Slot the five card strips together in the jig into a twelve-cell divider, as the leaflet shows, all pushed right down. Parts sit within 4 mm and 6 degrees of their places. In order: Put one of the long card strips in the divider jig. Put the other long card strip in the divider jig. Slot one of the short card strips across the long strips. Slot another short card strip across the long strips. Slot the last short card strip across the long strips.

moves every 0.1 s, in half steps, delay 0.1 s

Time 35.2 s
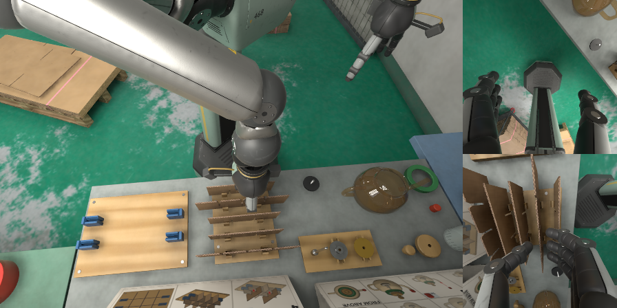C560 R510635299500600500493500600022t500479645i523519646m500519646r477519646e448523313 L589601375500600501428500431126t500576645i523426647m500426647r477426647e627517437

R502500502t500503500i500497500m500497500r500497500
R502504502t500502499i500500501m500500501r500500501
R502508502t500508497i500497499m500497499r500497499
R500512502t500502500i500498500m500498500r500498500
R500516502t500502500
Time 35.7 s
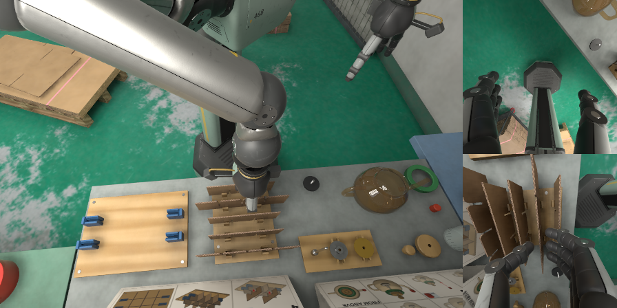C560 R510636299500600500493500600018t500482644i523518647m500518647r477518647e449523313 L589601375500600501428500431126t500576645i523426647m500426647r477426647e627517437

R500518502t500507498i500495499m500495499r500495499
R500520502t500500501i500498500m500498500r500498500
R499520504498498500500t500503499i500498499m500498499r500498499
R499520504t500497502i500501501m500501501r500501501
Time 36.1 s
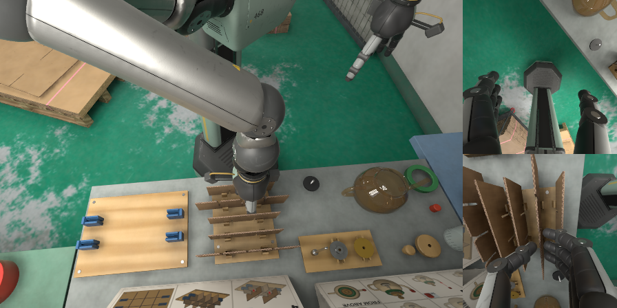C560 R510641299500600500493500600009t500487643i523514646m500514646r477514646e450525311 L589601375500600501428500431126t500576645i523426647m500426647r477426647e627517437

R500520502
R500516502
R500514502
R500510502
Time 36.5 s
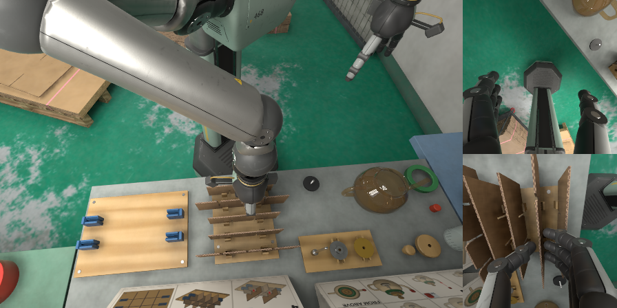C560 R510645299500600500492500600013t500484645i523515647m500515647r477515647e452527309 L589601375500600501428500431126t500576645i523426647m500426647r477426647e627517437

R500504502
hold
hold
Rt500504500i500496500m500496500r500496500
Rt500505500i500495500m500495500r500495500
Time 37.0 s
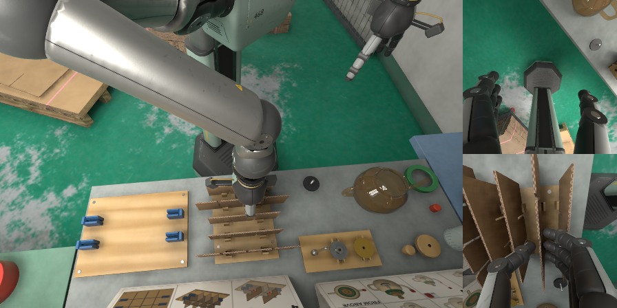C560 R510647299500600500493500600013t500484645i523515647m500515647r477515647e452528309 L589601375500600501428500431126t500576645i523426647m500426647r477426647e627517437

Rt500505500i500494500m500494500r500494500
Rt500505500i500494500m500494500r500494500
Rt500505500i500494500m500494500r500494500
Rt500505500i500499500m500499500r500497500
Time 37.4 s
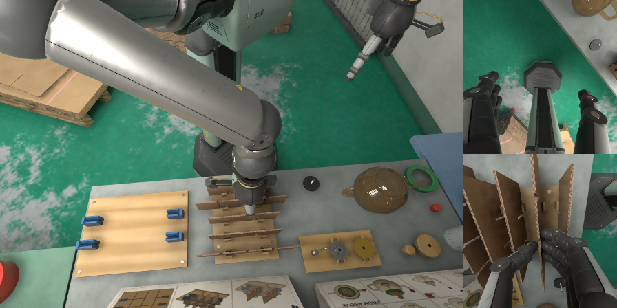C560 R510647299500600500492500600003t500489645i523509647m500509647r477509647e452528309 L589601375500600501428500431126t500576645i523426647m500426647r477426647e627517437

Rt500506497i500496498m500496498r500496498
Rt500513493i500492496m500493496r500493496
R500500502t500518489i500489494m500489494r500490494
Rt500517490i500490495m500490495r500490495
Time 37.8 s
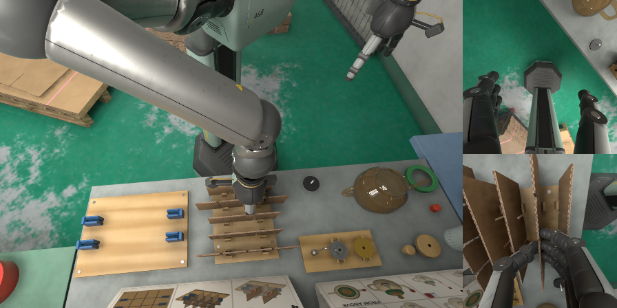C560 R510647299500600500492500600000t500492645i523508647m500508647r477508647e452528309 L589601375500600501428500431126t500576645i523426647m500426647r477426647e627517437

Rt500517491i500489496m500489496r500489496
Ri500489496
R502496502
R500492502
R500490502
R500486502
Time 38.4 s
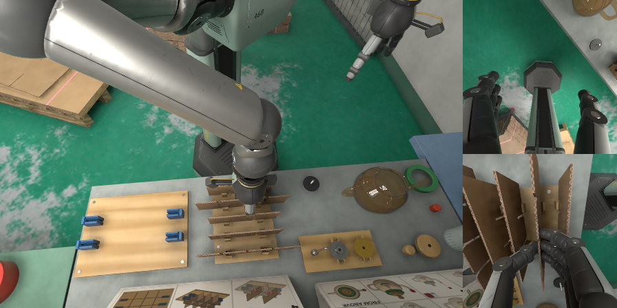C560 R510647299500600500493500600000t500492645i523507647m500507647r477507647e452528309 L589601375500600501428500431126t500576645i523426647m500426647r477426647e627517437

R500484502
R500480502
R500478502
R500476502
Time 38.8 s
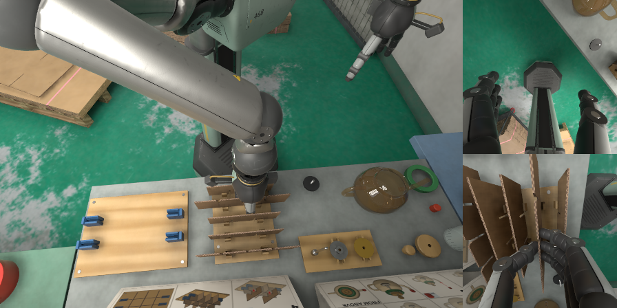C560 R510643299500600500493500600000t500492645i523507647m500507647r477507647e451526310 L589601375500600501428500431126t500576645i523426647m500426647r477426647e627517437

R502474502
R499474504
R497470503
R493470503
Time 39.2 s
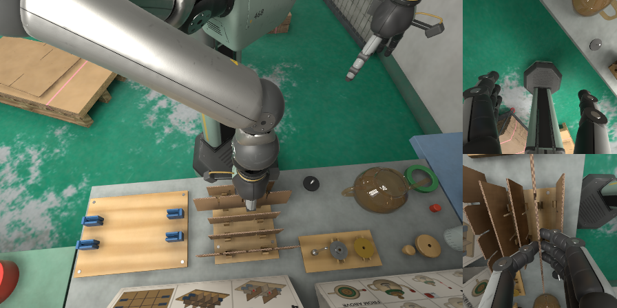C560 R510638299500600500493500600000t500492644i523507647m500507647r477507647e449524312 L589601375500600501428500431126t500576645i523426647m500426647r477426647e627517437

R485470501
R471472500
R455476498
R441484497
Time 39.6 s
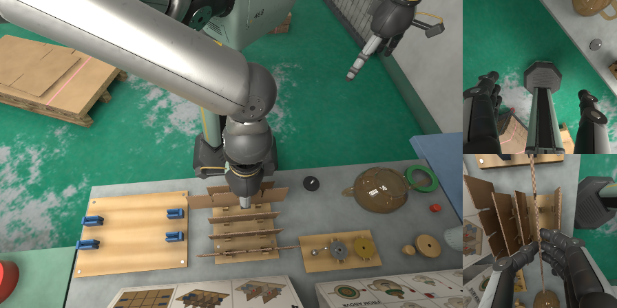C560 R505632298500600499493501600000t500492644i523507647m500507647r477507647e443523315 L589601375500600501428500431126t500576645i523426647m500426647r477426647e627517437

R433492496e434530520
R431496495e436534523
R429498495e443526528
R427500496e447516535
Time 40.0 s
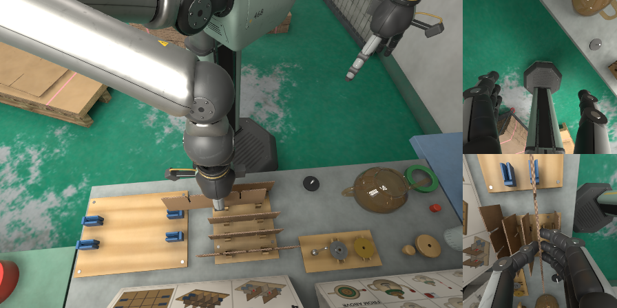C560 R491631297501600500492500600000t500492644i523507647m500507647r477507647e428529321 L588601375500600501427500431126t500576645i523426647m500426647r477426647e627517437

R429500497e456500540
R431498497
R429498495
R429498495
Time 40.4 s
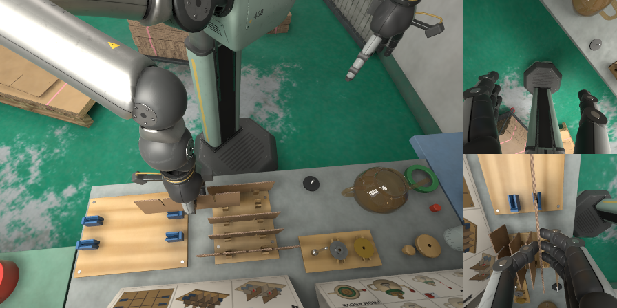C560 R475631295500600500492500600000t500492644i523507647m500507647r477507647e418530330 L589601375500600501428500431126t500576645i523426647m500426647r477426647e628517437

R431498495
R433498496
R437498496
R437496496
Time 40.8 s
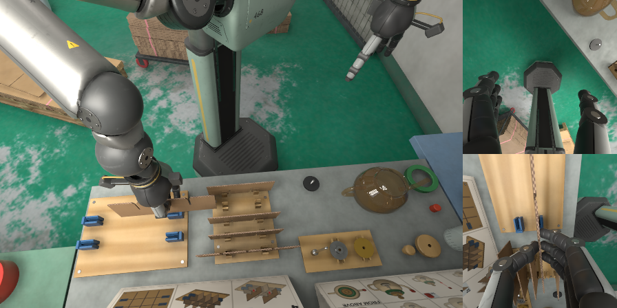C560 R460631294500600500492500600000t500492644i523507647m500507647r477507647e413524340 L588601375500600501428500431126t500576645i523426647m500426647r477426647e627517437

R439496497
R445498498
R449498499
R453498498
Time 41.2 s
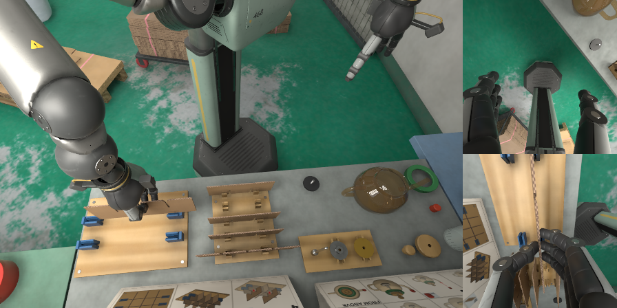C560 R447631293500600500492500600000t500492644i523507647m500507647r477507647e411521347 L588601375500600501428500431126t500576645i523426647m500426647r477426647e627517437

R455498498
R461502500
R469504499
R477506501
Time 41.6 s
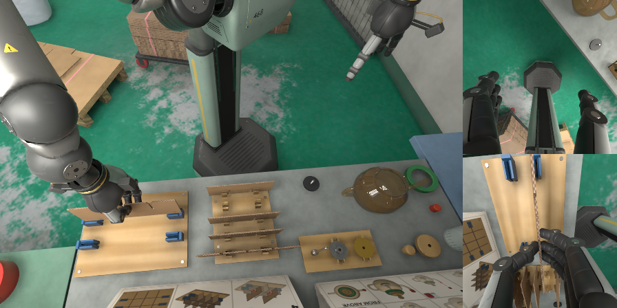C560 R438632292500600500493500600000t500492644i523507647m500507647r477507647e411520350 L588601375500600501428500431126t500576645i523426647m500426647r477426647e627517437

R485506501
R493506503
R499504504
hold
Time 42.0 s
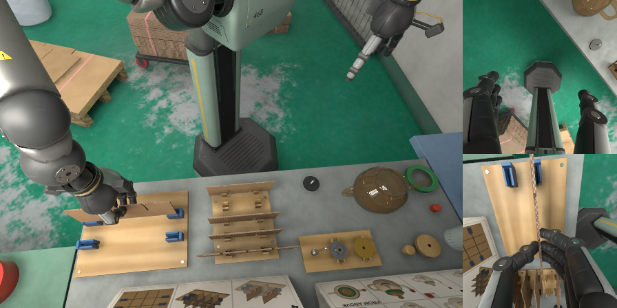C560 R435633292500600500493500600000t500492644i523507647m500507647r477507647e410520350 L589601375500600501428500431126t500576645i523426647m500426647r477426647e627517437

R500498502
R500498502
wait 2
R499500504502500500500
R499500504504500501500
R500502502506500499500
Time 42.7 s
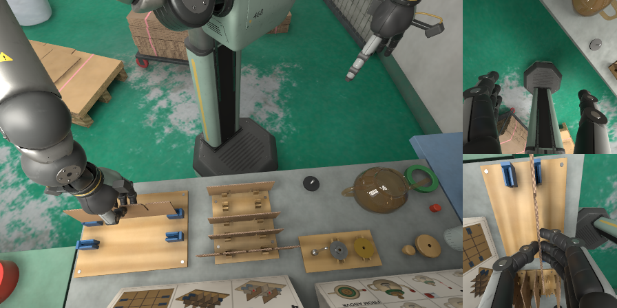C560 R435634292500600500493500600000t500492644i523507647m500507647r477507647e410520350 L589601375500600501428500431126t500576645i523426647m500426647r477426647e627517437

R500504502508500500500
R499504504508502500500
R499504504508502500500
R499502504506500501500
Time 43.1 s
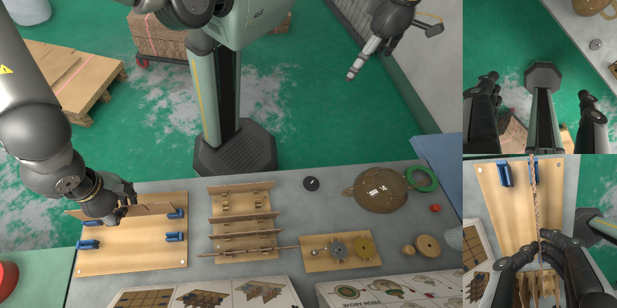C560 R435635292500600506493494600000t500492644i523507647m500507647r477507647e411521347 L589601374500600501428500431126t500576645i523426647m500426647r477426647e627517437

R499502504504500501500
R499504504
R500506502
R500506502r500489494
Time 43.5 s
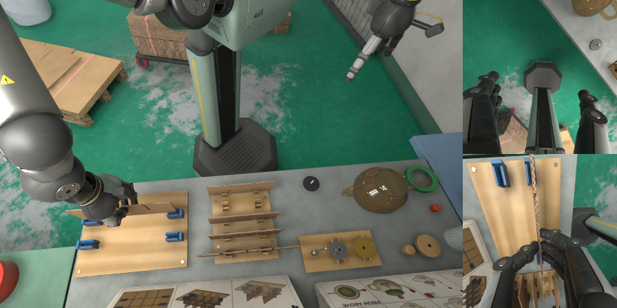C560 R435636292500600510493491599000t500492644i523507647m500507647r477507647e412522344 L589601375500600501428500431126t500576645i523426647m500426647r477426647e627517437

R502508502
hold
hold
R499498504
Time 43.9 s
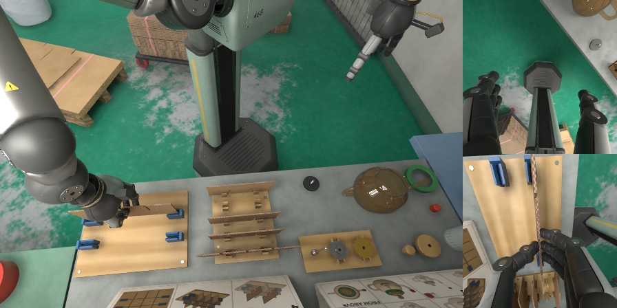C560 R435638292500600509493491599000t500492644i523507647m500507647r477506646e412523343 L589601375500600501428500431126t500576645i523426647m500426647r477426647e627517437

hold
hold
hold
R500500502500498502500
hold
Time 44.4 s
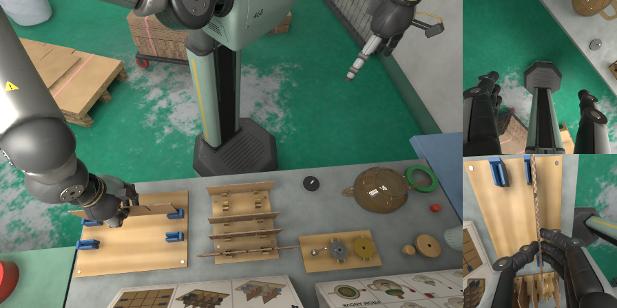C560 R435638292500600509493491599000t500492644i523507647m500507647r477506646e412523344 L589601375500600501428500431126t500576645i523426647m500426647r477426647e627517437

R501502504500498502500
R502504502
R500504502
R500504502
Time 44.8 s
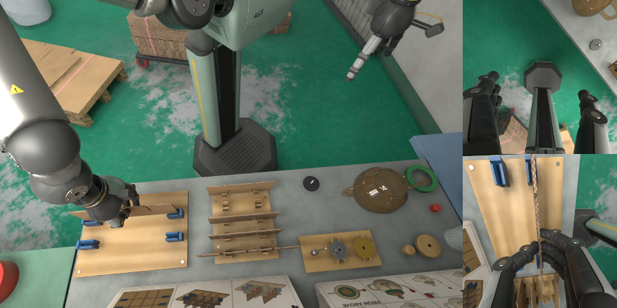C560 R435639292498600509492491599000t500492644i523507647m500507647r477506646e412524343 L589601375500600501428500431126t500576645i523426647m500426647r477426647e627517437

R499506504
R499508504
R500508502
R500508502
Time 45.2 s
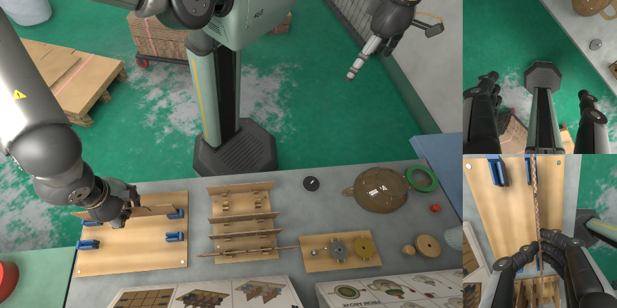C560 R435641292498600509492491599000t500492644i523507647m500507647r477507646e412525342 L589601375500600501428500431126t500576645i523426647m500426647r477426647e627517437

R501508504i500489495m500489495r500490496
R501504504
hold
hold
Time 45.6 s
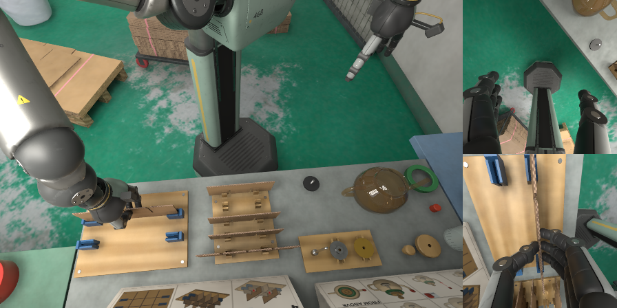C560 R435643292498600509492491599000t500492644i523507647m500507647r477507647e412526341 L589601375500600501428500431126t500576645i523426647m500426647r477426647e627517437

R500502502
R500506502
R500508502
R500508502
R499508504
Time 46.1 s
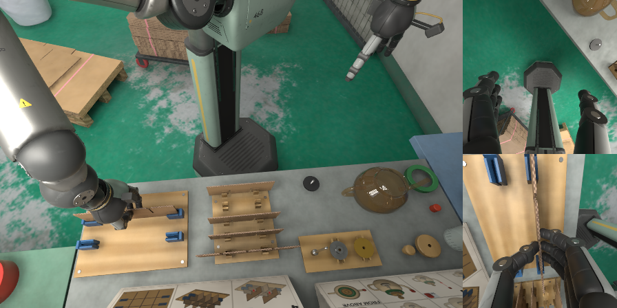C560 R435644292498600509492491599000t500492644i523507647m500507647r477507647e412526340 L589601375500600501428500431126t500576645i523426647m500426647r477426647e627517437

R501508504
R501506504
R500504502
R500502502
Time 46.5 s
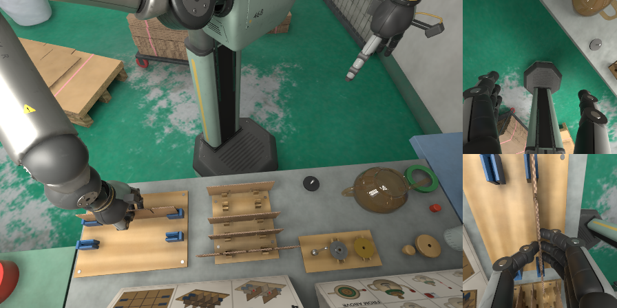C560 R435646292498600509492491599000t500492644i523507647m500507647r477507647e412527340 L589601375500600501428500431126t500576645i523426647m500426647r477426647e627517437

hold
hold
R500502502t500509497i500494498m500494498r500495498
Rt500499500i500499500m500499500r500499500
Ri500501500m500501500r500501500
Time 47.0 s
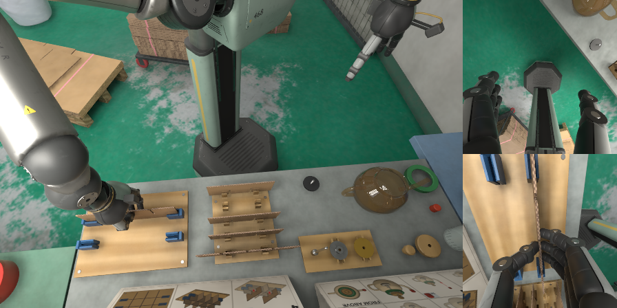C560 R435646292498600509492491599000t500491645i523507647m500507647r477507647e412528339 L589601375500600501428500431126t500576645i523426647m500426647r477426647e627517437

hold
Rt500500499i500501500m500501500r500501500
Rt500499500i500501500m500501500r500501500
Rt500495500i500506500m500506500r500506500
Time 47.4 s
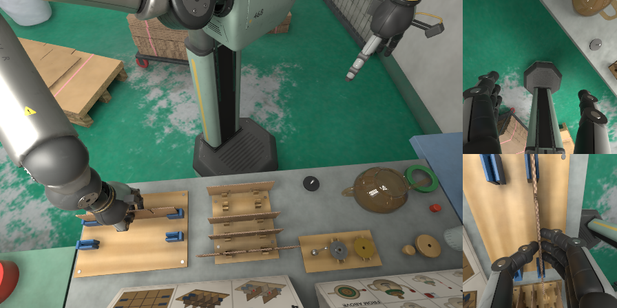C560 R435647292498600509492491599001t500490644i523509647m500509647r477508647e412528339 L588601375500600501428500431126t500576645i523426647m500426647r477426647e627517437

Rt500490500i500509499m500509499r500509499
Rt500492500i500507499m500507499r500507499
Rt500496500m500504500r500504500
Ri500501500
